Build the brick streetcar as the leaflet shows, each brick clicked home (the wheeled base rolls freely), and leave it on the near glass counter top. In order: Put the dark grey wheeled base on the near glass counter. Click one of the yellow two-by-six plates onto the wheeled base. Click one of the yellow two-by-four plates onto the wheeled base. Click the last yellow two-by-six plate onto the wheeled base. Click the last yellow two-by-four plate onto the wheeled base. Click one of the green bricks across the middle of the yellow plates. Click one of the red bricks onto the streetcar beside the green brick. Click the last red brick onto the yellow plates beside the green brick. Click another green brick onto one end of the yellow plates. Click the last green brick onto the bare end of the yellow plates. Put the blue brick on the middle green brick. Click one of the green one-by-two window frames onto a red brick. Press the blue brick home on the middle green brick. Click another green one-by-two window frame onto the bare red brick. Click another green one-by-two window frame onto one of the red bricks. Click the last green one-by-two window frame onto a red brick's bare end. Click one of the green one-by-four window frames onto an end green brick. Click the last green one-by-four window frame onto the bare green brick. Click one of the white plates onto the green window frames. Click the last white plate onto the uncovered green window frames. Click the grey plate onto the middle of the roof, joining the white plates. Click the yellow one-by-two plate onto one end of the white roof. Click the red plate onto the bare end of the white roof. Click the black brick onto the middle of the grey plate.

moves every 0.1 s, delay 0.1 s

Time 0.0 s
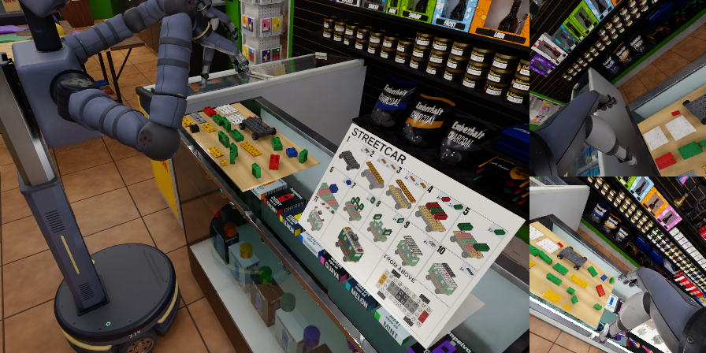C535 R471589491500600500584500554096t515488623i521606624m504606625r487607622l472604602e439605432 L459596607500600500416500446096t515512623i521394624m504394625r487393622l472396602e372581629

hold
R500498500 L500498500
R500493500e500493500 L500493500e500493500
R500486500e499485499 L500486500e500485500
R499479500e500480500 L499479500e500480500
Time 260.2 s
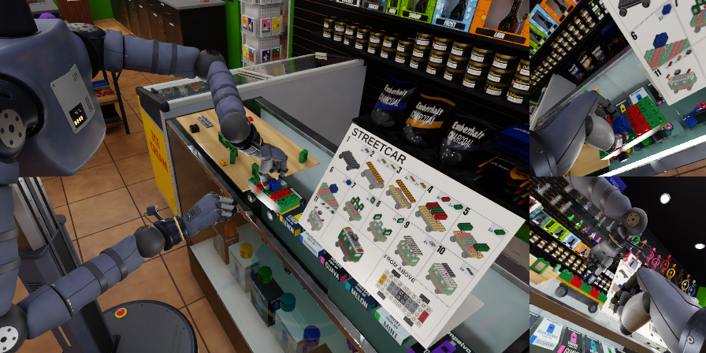C535 R481651424577550539545413523000t521544580i518547624m506543574r490540566l478539560e390638333 L506650453500600499419499442016t516475624i515433625m507455563r490457556l478458551e459589515

hold
L500502500t500482495i502517495m500500501r500500501l500500501
Lt501472490i504527490
L500503500t502471489i505528489
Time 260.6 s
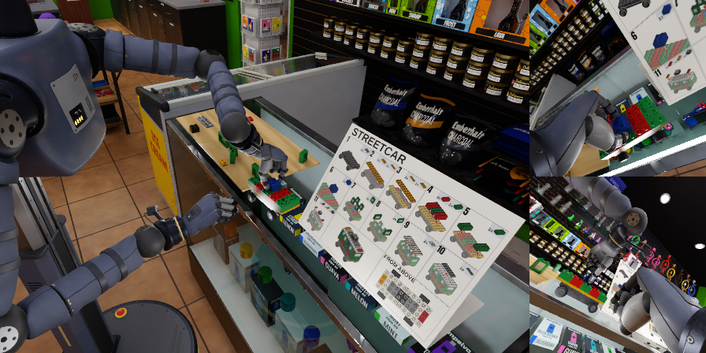C535 R481651424577550539545414523000t521544580i518547624m506543574r490540566l478539560e390638333 L506650453500600499419499442015t515474624i515433625m507455563r490458557l478458551e459589515

L500504501t503470489i505529488r500499499l501500500
L500505501m500500499
L500507501i494530487
L500509501
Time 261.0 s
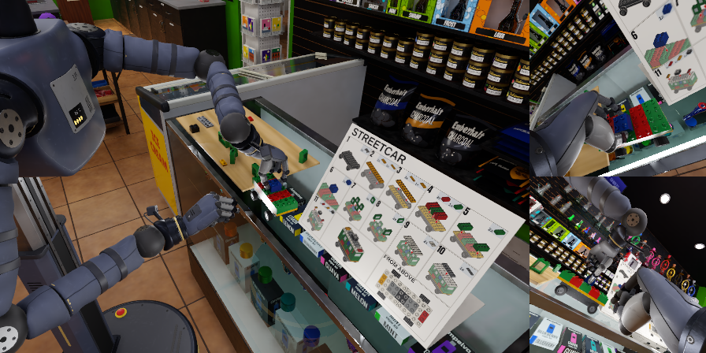C535 R481651424577550539545413523000t521544580i518547624m506543574r490540566l478539560e390638333 L506650453500600499419500442013t515473624i524434625m507455563r490457556l478458551e459589514

L500510501t505471489
L499510501t508471489i501529488
L499512502
hold
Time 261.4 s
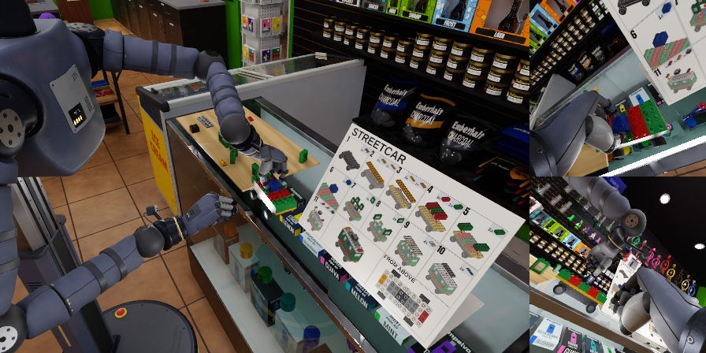C535 R481651424577550539545413523000t521544580i518547624m506543574r490540566l478539560e390638333 L506651453501600499418500442013t511473623i515433625m507455563r490457556l478458551e459589515

Lt507471490
L499510501
L499507500
L499505500
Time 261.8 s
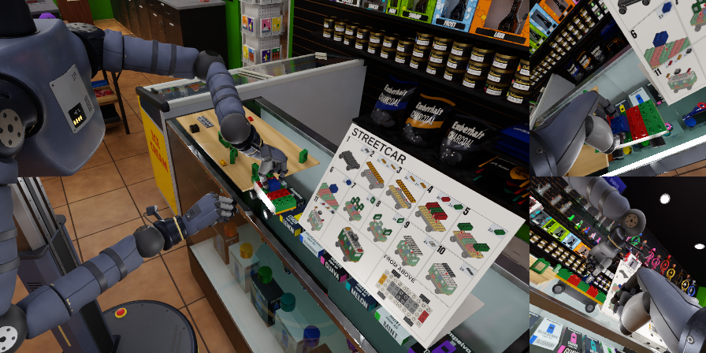C535 R481651424577550539545413523000t521544580i518547624m506543574r490540566l478539560e390638333 L506651453500600498418499442013t510473623i515433625m507455563r490457556l478458551e459590515

L499504500
L499503500
Le501498498
hold
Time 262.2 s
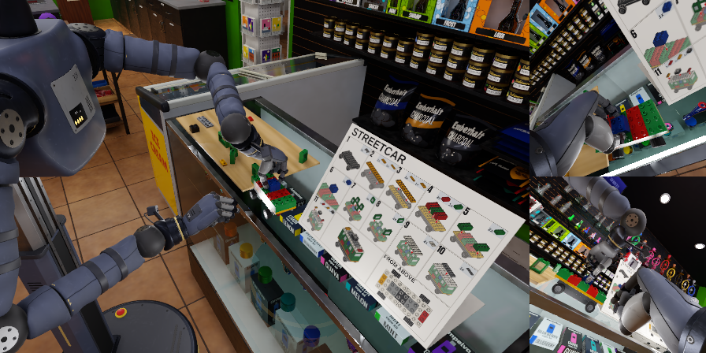C535 R481651424577550539545414523000t521544580i518547624m506543574r490540566l478539560e390638333 L506651453500600499418499442014t510473623i515433625m507455563r490457556l478458551e459590515

hold
hold
hold
Lt506476493i503524492
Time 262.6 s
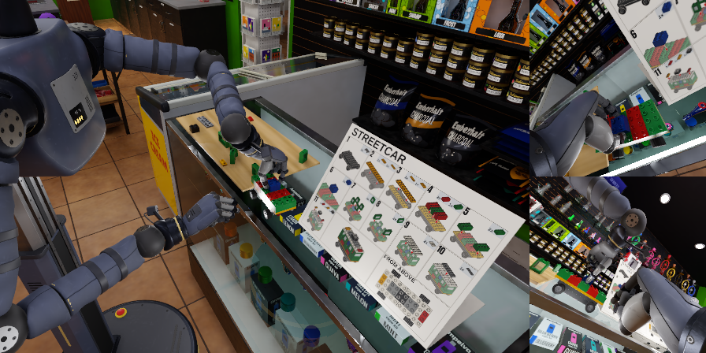C535 R481651424577550539545414523000t521544580i518547624m506543574r490540566l478539560e390638333 L506651453500600499418499442014t510473623i516433625m507455563r490457556l478458551e459589515

Lt502491498i501509498
Lt500501500i500499500
Lt501502500i501498500
Lt500503500i500497500
